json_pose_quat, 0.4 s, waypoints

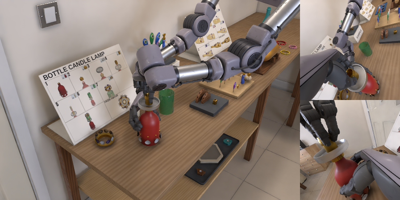R 561 92 89, -22 84 -50, 97 25 0, 73, tips 15 4 125, 25 92 126, 5 93 125, -15 90 122, -37 88 109. L 561 96 209, 1 1 -100, 17 99 1, 22, tips 17 -28 124, 22 -65 126, 5 -65 125, -12 -43 55, -28 -40 51. Base. Camera 851 900 742, -29 -79 -54, -94 35 -1
{"right": {"position": [0.561, 0.092, 0.089], "rotation": [0.395, -0.529, -0.687, -0.305], "gripper": 0.073, "thumb": [0.015, 0.004, 0.125], "index": [0.025, 0.092, 0.126], "middle": [0.005, 0.093, 0.125], "ring": [-0.015, 0.090, 0.122], "little": [-0.037, 0.088, 0.109]}, "left": {"position": [0.561, 0.096, 0.209], "rotation": [0.003, 0.086, 0.996, 0.003], "gripper": 0.022, "thumb": [0.017, -0.028, 0.124], "index": [0.022, -0.065, 0.126], "middle": [0.005, -0.065, 0.125], "ring": [-0.012, -0.043, 0.055], "little": [-0.028, -0.040, 0.051]}, "base": [0.000, 0.000, 0.000]}

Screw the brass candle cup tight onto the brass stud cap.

{"right": {"position": [0.561, 0.091, 0.090], "rotation": [0.396, -0.529, -0.686, -0.305], "gripper": 0.059, "thumb": [0.017, 0.034, 0.122], "index": [0.024, 0.075, 0.126], "middle": [0.005, 0.082, 0.124], "ring": [-0.015, 0.085, 0.122]}, "left": {"position": [0.561, 0.097, 0.209], "rotation": [0.001, 0.346, 0.938, 0.000], "gripper": 0.019, "thumb": [0.017, -0.029, 0.124], "index": [0.022, -0.064, 0.126], "middle": [0.005, -0.064, 0.125], "ring": [-0.012, -0.043, 0.056], "little": [-0.028, -0.041, 0.051]}}
